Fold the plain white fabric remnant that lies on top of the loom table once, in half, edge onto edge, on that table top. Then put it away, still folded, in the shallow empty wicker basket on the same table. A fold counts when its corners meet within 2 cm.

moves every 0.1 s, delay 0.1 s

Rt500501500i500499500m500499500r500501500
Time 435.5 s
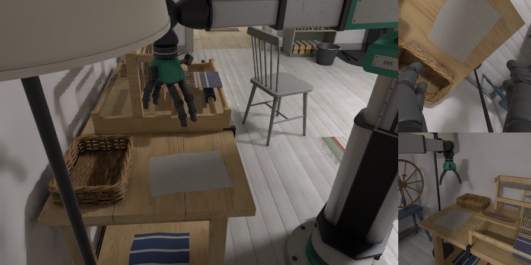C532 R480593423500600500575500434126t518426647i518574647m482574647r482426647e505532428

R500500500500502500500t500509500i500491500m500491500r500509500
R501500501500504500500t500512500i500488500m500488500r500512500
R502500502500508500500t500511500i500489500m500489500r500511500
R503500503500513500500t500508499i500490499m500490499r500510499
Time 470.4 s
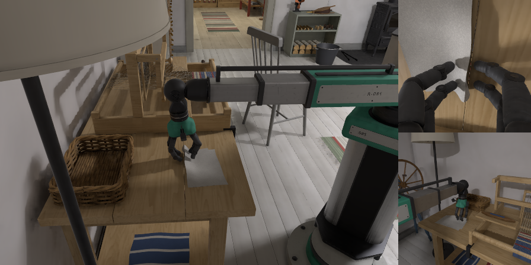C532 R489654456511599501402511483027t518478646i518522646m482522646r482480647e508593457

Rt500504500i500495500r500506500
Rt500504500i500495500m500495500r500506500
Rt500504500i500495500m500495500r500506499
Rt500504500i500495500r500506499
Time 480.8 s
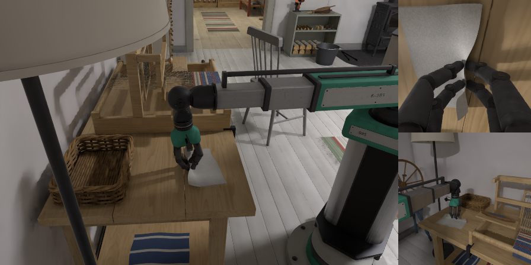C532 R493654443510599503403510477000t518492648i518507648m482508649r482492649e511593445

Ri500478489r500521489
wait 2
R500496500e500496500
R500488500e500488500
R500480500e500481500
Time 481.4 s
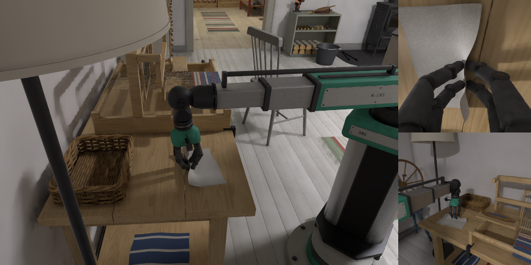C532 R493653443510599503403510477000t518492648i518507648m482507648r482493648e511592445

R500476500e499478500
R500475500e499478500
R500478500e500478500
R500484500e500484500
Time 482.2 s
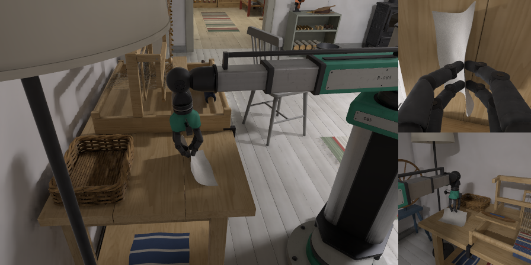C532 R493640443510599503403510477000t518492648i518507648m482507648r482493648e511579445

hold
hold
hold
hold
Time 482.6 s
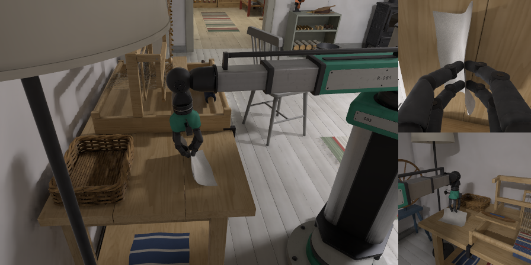C532 R493640443510599503403510477000t518492648i518507648m482507648r482493648e511579445

hold
hold
hold
hold
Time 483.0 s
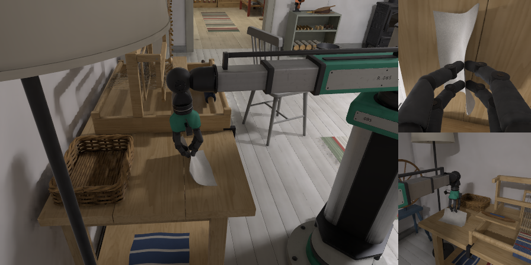C532 R493640443510599503403510477000t518492648i518507648m482507648r482493648e511579445

hold
hold
hold
hold
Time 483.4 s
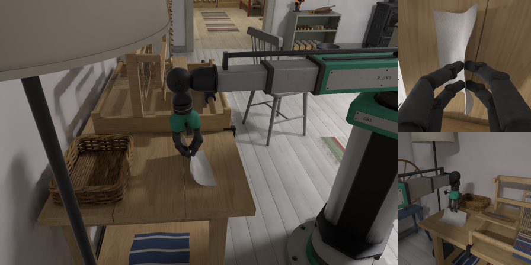C532 R493640443510599503403510477000t518492648i518507648m482507648r482493648e511579445

hold
hold
hold
hold
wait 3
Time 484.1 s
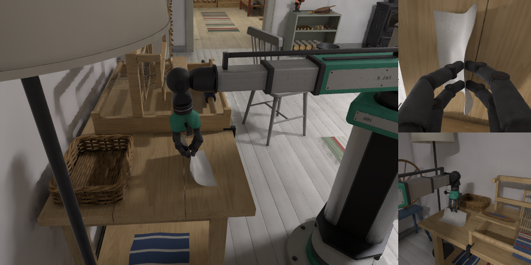C532 R493640443510599503403510477000t518492648i518507648m482507648r482493648e511579445

hold
hold
hold
hold
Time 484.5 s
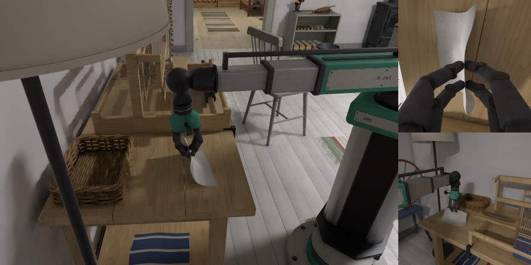C532 R493640443510599503403510477000t518492648i518507648m482507648r482493648e511579445

hold
hold
hold
hold
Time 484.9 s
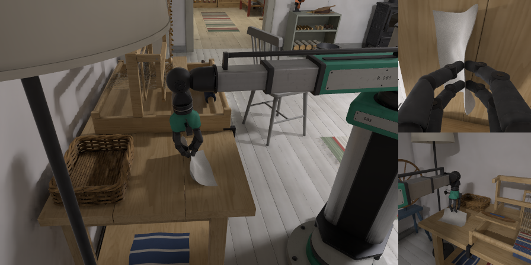C532 R493640443510599503403510477000t518492648i518507648m482507648r482493648e511579445

hold
hold
hold
hold
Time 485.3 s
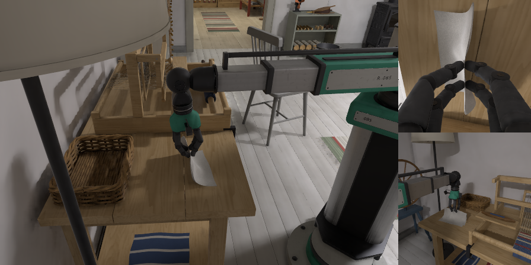C532 R493640443510599503403510477000t518493648i518507648m482507648r482493648e511579445

hold
hold
hold
hold
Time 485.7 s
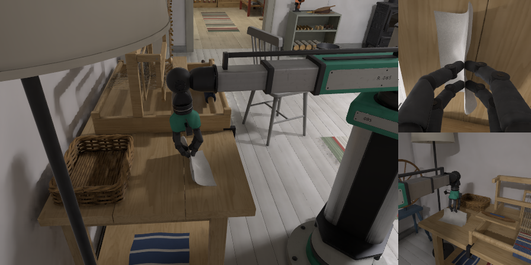C532 R493640443510599503403510477000t518493648i518507648m482507648r482493648e511579445

hold
hold
hold
R496500499499500499500
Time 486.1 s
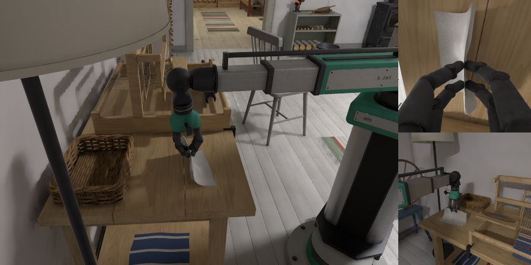C532 R493640443510599503403510477000t518493648i518507648m482507648r482493648e511579445

R490500498499501498500
R481499496500502497500
R474499494500502495500
R467498492501503493500
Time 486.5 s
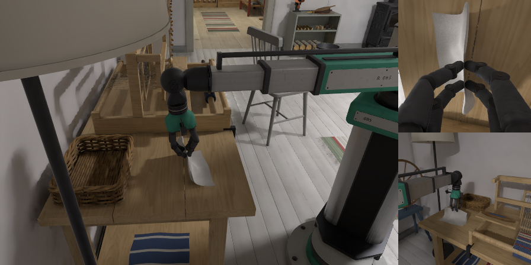C532 R488640442513599502403513478000t518493648i518507648m482507648r482493648e505579444

R464497492501503493500
R462497492501503493500
R462496493501503493500
R462496493502503493500
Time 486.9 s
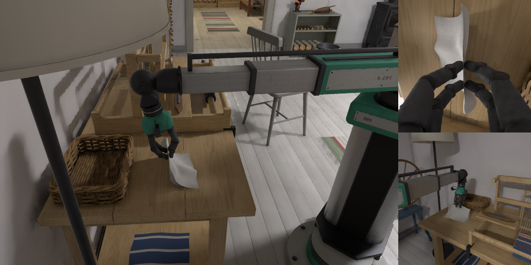C532 R473639439523597502404523483000t518493648i518507648m482507648r482493648e484579441

R462496493502503493500
R461495493502503493500
R461495494502503493500
R462496495501503495500
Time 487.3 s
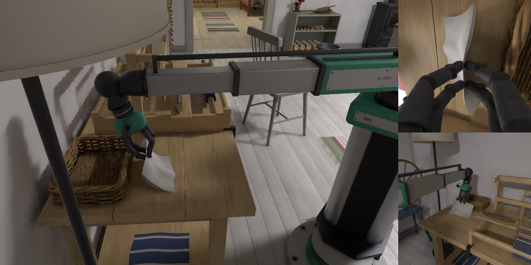C532 R457637436534594504407534488000t518493648i518507648m482507648r482493648e461579437

R463498495
R463499495500500499500
R464500495
R469500496
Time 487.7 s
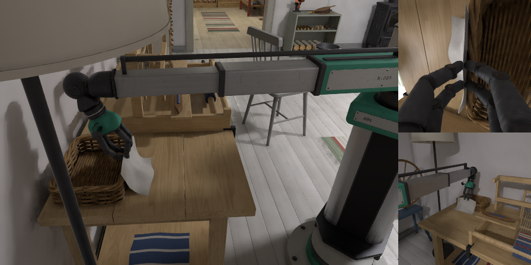C532 R440636434539592504408539491000t518493648i518507648m482507648r482493648e441579435

R476500498
R484500499
R490501499
R496500499
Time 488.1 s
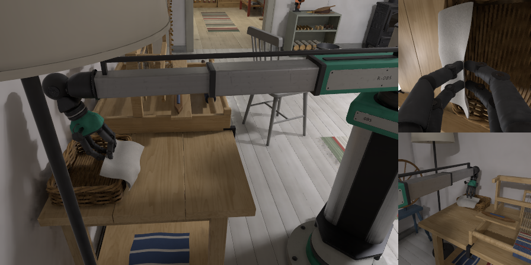C532 R429636433539592504409539491000t518493648i518507648m482507648r482493648e430579434

hold
hold
hold
hold
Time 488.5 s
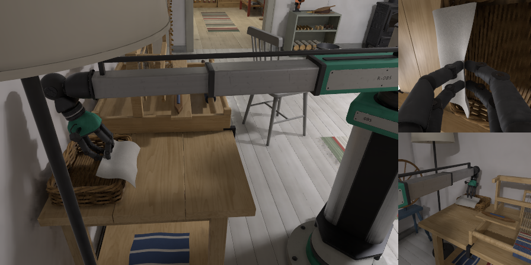C532 R428636432539592504408539490000t518493648i518507648m482507648r482493648e429579433

hold
hold
R500503500e500504500
R500511500e500511500
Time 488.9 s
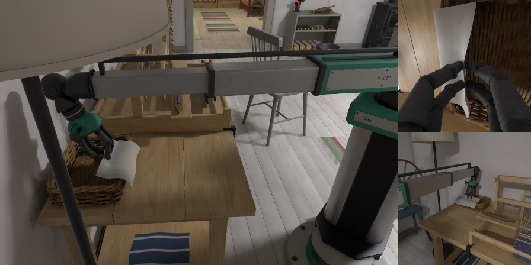C532 R428636432539592504408539490000t518493648i518507648m482507648r482493648e429579433

R500519500e501518500
R500524500e501522500
R500523500e500522500
R500518500e499519499
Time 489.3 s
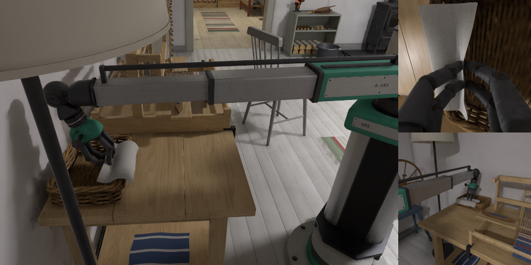C532 R428643432539592504408539490000t518493648i518507648m482507648r482493648e429586433

R500510500e499510499
hold
hold
hold
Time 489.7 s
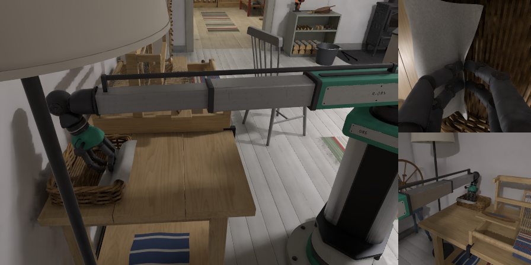C532 R428648432539592504408539490000t518493648i518507648m482507648r482493648e429591433

hold
R497501500500500502500
R494503499500500504500
R489505499500501507500
R485506499499501509500
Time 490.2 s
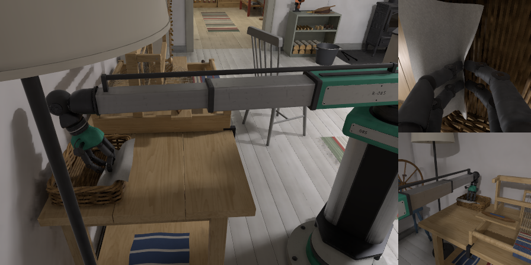C532 R427648432536593504407536490000t518493648i518507648m482507648r482493648e429591433

R482507498499500511500
R481506498499500512500
R481505498499500513500
R480504498498500513500
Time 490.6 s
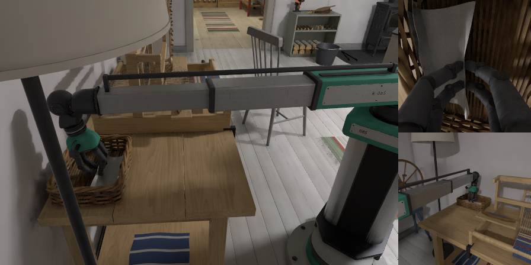C532 R419651431521598502403522491000t518493648i518507648m482507648r482493648e430591433

R483503498498500512500
R485502499499500510500
R489501499500500507500
R493501499500500505500
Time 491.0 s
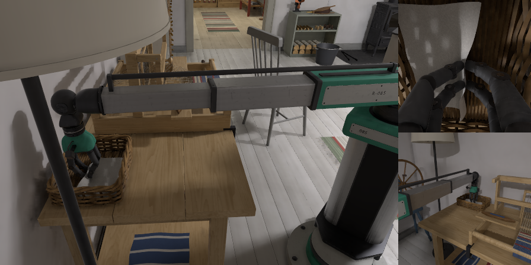C532 R411652431504600500401504491000t518493648i518507648m482507648r482493648e433591434

hold
R499500500
hold
hold
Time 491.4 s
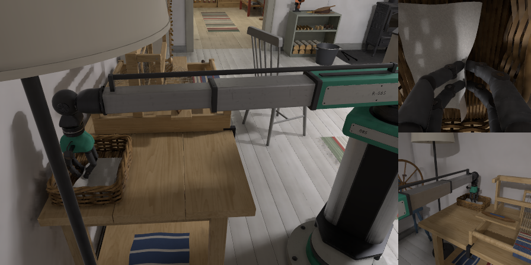C532 R409652431500600500400500491000t518493648i518507648m482507648r482493648e434591434

hold
Rt500516492m500480490
Rt500509495i500487493m500488493r500513493
Rt500496498i500503497m500503497r500497497
Rt500487499i500514499m500513499r500487499
Rt500485499i500516499m500515500r500485499
hold
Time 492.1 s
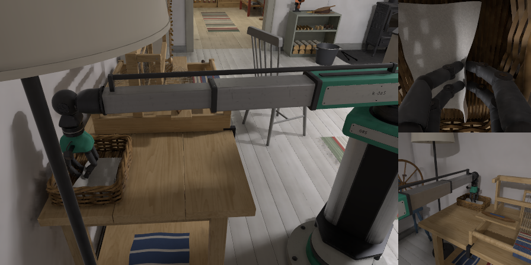C532 R409653431500600500400500491005t518489646i518509646m482510645r482490646e433591434

Rt500496500i500506500m500506500
Rr500498500
hold
hold
R500498500
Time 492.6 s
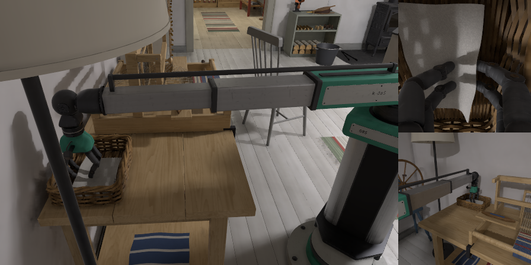C532 R409653431500600500400500491028t518478647i518522646m482522646r482478646e434591434

R500493500e500493500
R500486500e500487500
R500480500e500481500
R500474500e500478500
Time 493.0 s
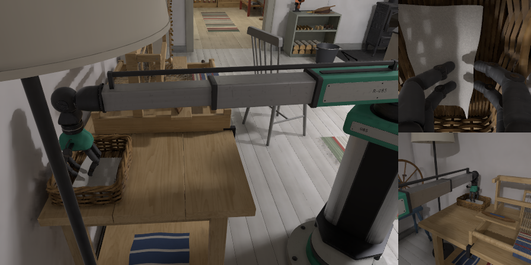C532 R409649431500600500400500491028t518478647i518522646m482522646r482478646e434588434

R500471500e500478500
R500472500e500478500
R500472500e500479500
R500472500e500479500
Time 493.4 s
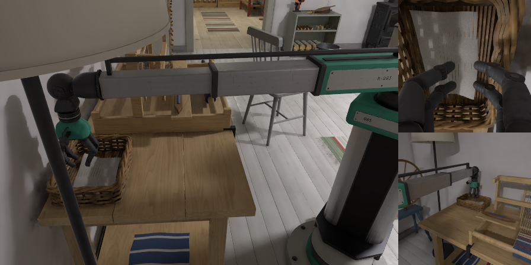C532 R409639431500600500400500491028t518478647i518522646m482522646r482478646e434578434

R500472500e500478500
R500472500e500478500
R500472500e500478500
R500474500e500479500
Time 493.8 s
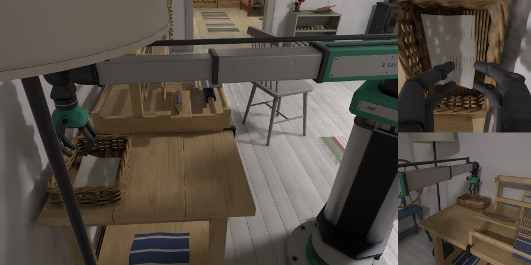C532 R409629431500600500400500491028t518478647i518522646m482522646r482478646e434568434

R500479500e500479500
R500487500e500487500
hold
hold
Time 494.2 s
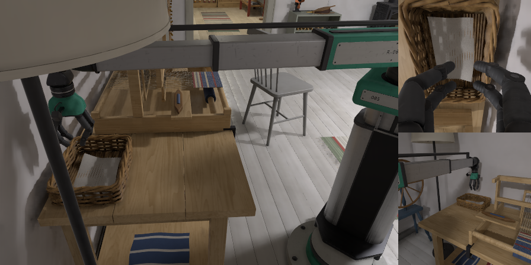C532 R409621431500600500400500491028t518478647i518522646m482522646r482478646e434560434

hold
hold
hold
hold
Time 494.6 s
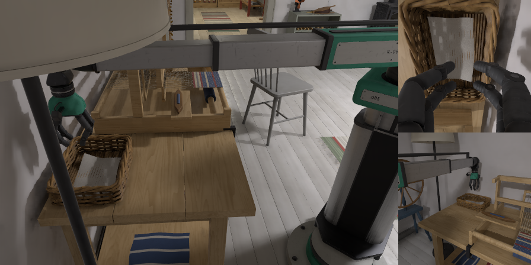C532 R409621431500600500400500491028t518478647i518522646m482522646r482478646e434560434

hold
hold
hold
hold
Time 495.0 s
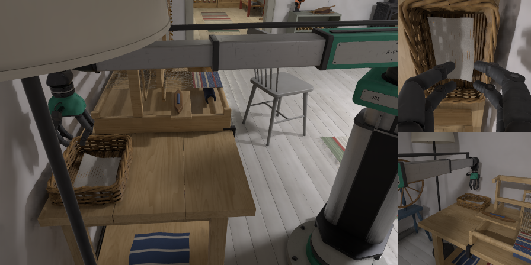C532 R409621431500600500400500491028t518478647i518522646m482522646r482478646e434560434

done
